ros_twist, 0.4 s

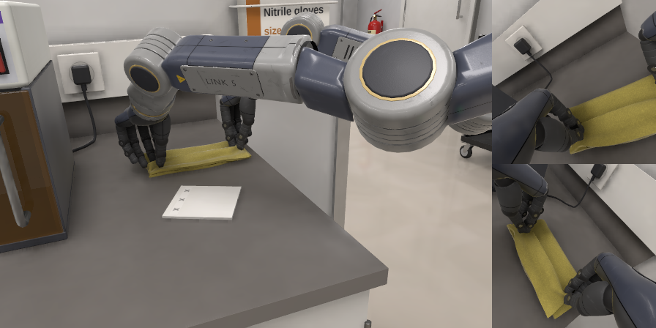R 671 15 25, 5 11 -99, 99 -16 3, 0, tips 16 40 125, 21 54 126, 4 47 126, -12 47 122, -28 48 109. L 767 143 26, 8 -16 -98, -85 51 -16, 0, tips 15 -41 125, 21 -46 124, 8 -53 126, -12 -47 122, -27 -49 109. Camera 333 671 277, 41 -83 -38, -91 -42 -4

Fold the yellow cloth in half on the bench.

right_twist: {linear: {x: 0.008, y: -0.010, z: 0.030}, angular: {x: 0.00, y: 0.00, z: 0.00}}
right_gripper: {position: 0.001}
right_thumb: {thumb_x: 0.000, thumb_y: 0.000, thumb_z: 0.000}
right_index: {index_x: 0.000, index_y: 0.000, index_z: 0.000}
right_middle: {middle_x: 0.000, middle_y: 0.000, middle_z: 0.000}
right_ring: {ring_x: 0.000, ring_y: 0.000, ring_z: 0.000}
right_little: {little_x: 0.000, little_y: 0.000, little_z: 0.000}
left_twist: {linear: {x: 0.005, y: -0.003, z: 0.026}, angular: {x: -0.01, y: -0.02, z: 0.00}}
left_gripper: {position: 0.000}
left_thumb: {thumb_x: 0.000, thumb_y: 0.000, thumb_z: 0.000}
left_index: {index_x: 0.000, index_y: 0.000, index_z: 0.000}
left_middle: {middle_x: 0.000, middle_y: 0.000, middle_z: 0.000}
left_ring: {ring_x: 0.000, ring_y: 0.000, ring_z: 0.000}
left_little: {little_x: 0.000, little_y: 0.000, little_z: 0.000}
